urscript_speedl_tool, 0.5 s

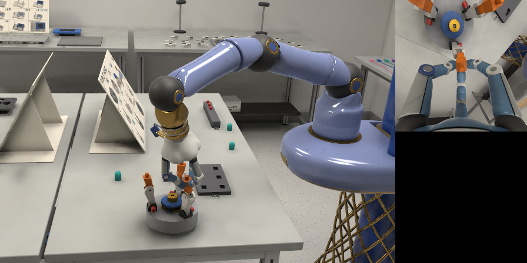R 4 544 976, 22 95 23, 95 -26 17, 13, tips 0 -17 146, 16 9 146, -7 4 142. Base. Camera 1526, 2 39 92, 100 -4 0

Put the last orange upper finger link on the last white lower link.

speedl(in_tool([-0.005, -0.005, 0.001, 0.03, -0.02, 0.02]), a=5)
rq_move(255)
set_thumb([0.000, 0.000, 0.000])
set_index([0.000, 0.000, 0.000])
set_middle([0.000, 0.000, 0.000])
set_base([0.000, 0.000, 0.000])
